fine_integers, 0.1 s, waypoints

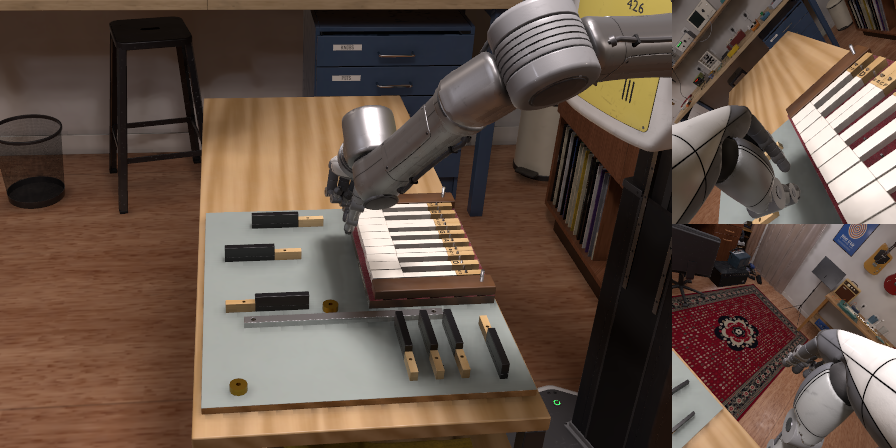R 596 -319 502, 0 0 -100, 100 0 0, 104, tips 9 -10 133, 25 112 135, 7 113 135, -11 113 131. L 539 -76 88, 11 -5 -99, 26 97 -2, 7, tips 16 -34 134, 17 -67 135, 7 -47 80, -11 -44 72. Camera 1038 1061 810, -33 -79 -51, -93 37 3
59559,-31876,50205,-22191,-22197,27,10370,877,-987,13310,2491,11224,13492,654,11268,13535,-1139,11308,13135,53927,-7648,8755,3926,29966,-525,697,1582,-3385,13400,1656,-6720,13499,720,-4684,7982,-1081,-4375,7167

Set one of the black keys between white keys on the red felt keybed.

59546,-31865,50215,-22197,-22209,6,10370,878,-985,13311,2491,11221,13493,655,11266,13535,-1140,11305,13136,57472,-14918,8761,3913,30152,-743,755,1578,-3324,13406,1628,-6736,13501,712,-4668,8014,-1081,-4376,7183
